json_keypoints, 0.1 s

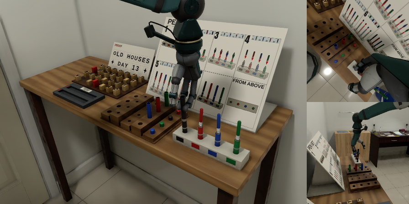R 632 -210 931, -52 -27 -81, 74 34 -58, 40, tips 15 19 125, 24 75 126, 6 74 126. Camera 322 -692 1257, 39 78 -48, 88 -48 -7
{"arm": {"points": [694.1, -177.2, 1028.7, 609.8, -219.8, 948.8, 654.2, -199.3, 913.7], "thumb": [15.2, 19.3, 124.6], "index": [24.4, 74.9, 126.0], "middle": [6.2, 74.2, 125.5]}}

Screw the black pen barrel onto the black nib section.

{"arm": {"points": [678.2, -171.3, 1029.8, 602.1, -216.4, 943.8, 646.7, -197.6, 913.4], "thumb": [15.3, 19.4, 124.6], "index": [14.8, 61.9, 122.6], "middle": [16.1, 80.6, 126.1]}}
